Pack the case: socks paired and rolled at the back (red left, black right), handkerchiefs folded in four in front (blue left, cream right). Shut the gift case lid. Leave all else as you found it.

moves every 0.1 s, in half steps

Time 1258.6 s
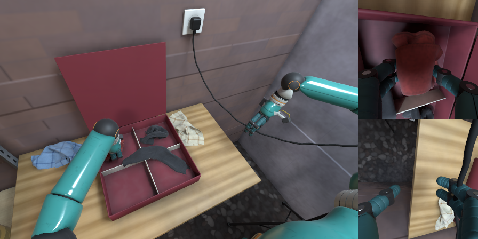C548 R594641369474595482423468444059t500461646i512538647m488538647e675586345 L446663350486595529458468585038t500528646i512473647m488473647e450609258

L502502498476500487500m500499500
L500502500474500487500t500501500
L500502500474500487500
L500500500476500489500
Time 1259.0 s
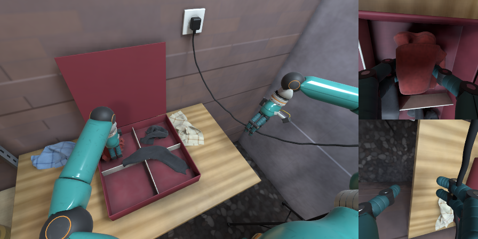C548 R594641369474595482423468444059t500461646i512538647m488538647e675586345 L447663349495599511456488589040t500529646i512472647m488472647e454609268

L500500500484500494500
hold
hold
hold
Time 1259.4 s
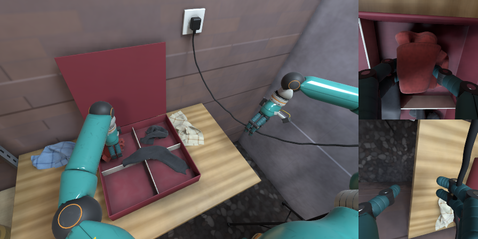C548 R594641369474595482424468444059t500461646i512538647m488538647e675586345 L447663349498600504456496590041t500530646i512472647m488472647e457609273

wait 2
L500492498498500498500t500507500i500493500m500493500
L502482498t500503500i500497500m500497500
L502470500504500502500t500510500i500490500m500490500
L500462500510500506500t500503500i500497500m500497500
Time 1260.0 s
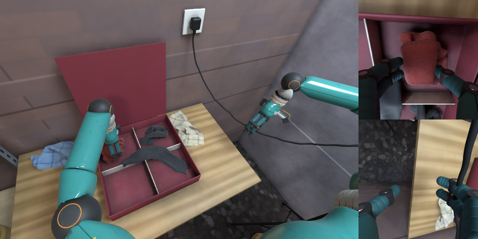C548 R594641369474595482423468444059t500461646i512538647m488538647e675586345 L447660349498600504456496590051t500535646i512467647m488467647e457608272

L500454496514500506500t500507500i500493500m500493500
L504452492516500508500t500503500i500497500m500497500
L510452482518500508500i500496500m500496500e477474449
L515456474518500508500
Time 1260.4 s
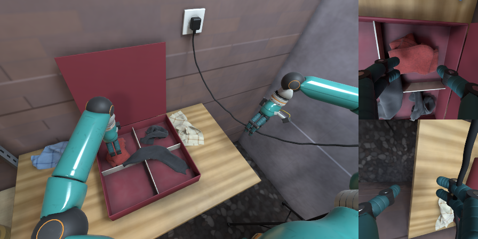C548 R594641369474595482423468444059t500461646i512538647m488538647e675586345 L448649347492598516456482588061t500540646i512461647m488461647e453603264

L510472480
hold
hold
hold
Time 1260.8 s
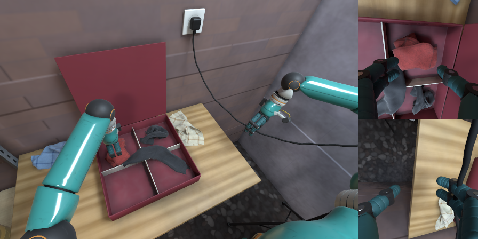C548 R594641369474595482423468444059t500461646i512538647m488538647e675586345 L449646345490597520457477587063t500540646i512460647m488460647e451601259

hold
L500514506494496496500t500498499i500501499m500501499
L498530514488494494500t500495499i500504499m500504499
L498538518484494492500i500505500m500505500
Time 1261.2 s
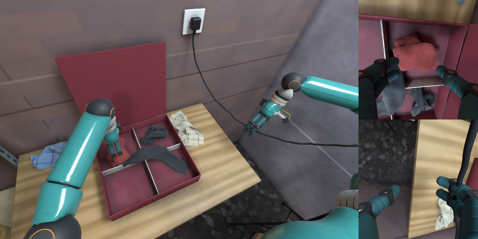C548 R594641369474595482423468444059t500461646i512538647m488538647e675585345 L449649346492598516454482587059t500538645i512462647m488462646e452603263

L498538516484494492500t500496500i500505500m500505500
L496544516480494490500i500502500m500502500
L496552516478494488500t500494500i500504500m500504500
L498550512484498492500t500499500i500501500m500501500
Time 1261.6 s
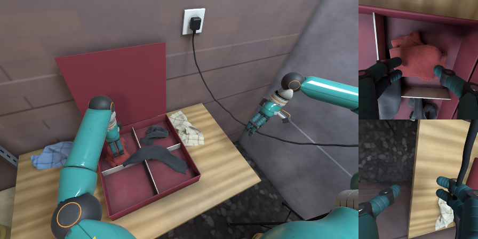C548 R594641369474595482423468444059t500461646i512538647m488538647e675585345 L449659349500600501450499586051t500533645i512466647m488466646e458607275

L498542506t500496500i500504500m500504500
L498526502t500496500i500505500m500505500
L500510500t500492500i500509500m500508500
Lt500496500i500510500m500510500
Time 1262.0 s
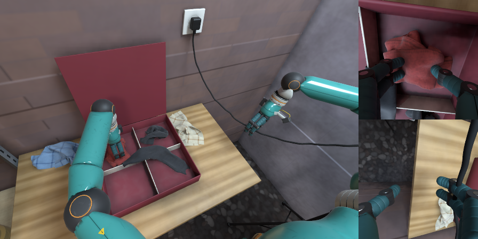C548 R594641369474595482424468444059t500461646i512538647m488538647e675585345 L449665350501600498450502586040t500528645i512471647m488471646e460610278

L500500502t500493500i500508500
Lt500492500i500507500m500508500
L498498500t500496499i500502499m500501499
L498496500t500493498i500505498m500504499
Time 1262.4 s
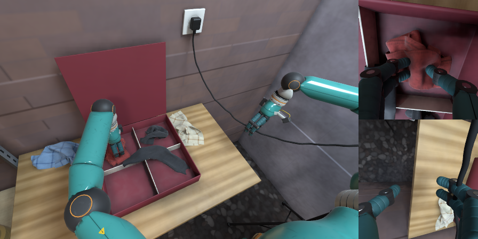C548 R594641369474595482424468444059t500461646i512538647m488538647e675585345 L449665350501600498450502586024t500521645i512479647m488480646e460610278

L500496500t500492497i500507498m500506498
L502496500m500506499
hold
L500498500t500497500i500503500m500503500
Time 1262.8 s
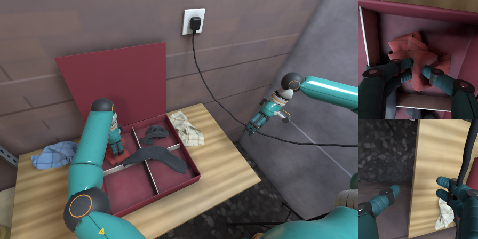C548 R594641369474595482423468444059t500461646i512538647m488538647e675585345 L449664350501600498450502586012t500514643i512485645m488485645e460610278

Li500503500
Lt500497500m500503500
Lt500497499i500504499
Lt500496499i500504499m500503499
Li500504499m500503499
hold
Li500504499
Lt500496499
Lm500503499
L498488504508500504500
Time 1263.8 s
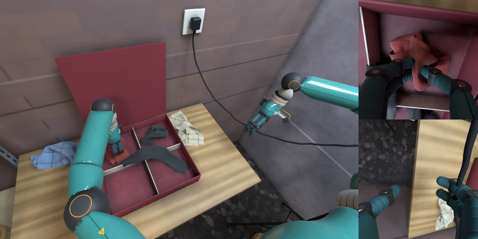C548 R594641369474595482424468444059t500461646i512538647m488538647e675585345 L448664350501600498450502586007t500511643i512488645m488488645e460610278

L496472510520500512500
L492464516528498517500i500505499
L492464522532500517500e475482459
L489468526532500519500e481484464
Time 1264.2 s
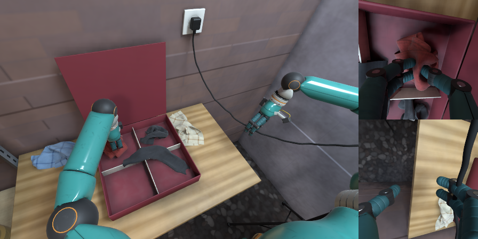C548 R594641369474595482424468444059t500461646i512538647m488538647e675586345 L447657354490598517450481585006t500512644i512488646m488488645e455607270

L489474526532500519500t500495498m500503499e483492466
L492480520524500513500
hold
hold
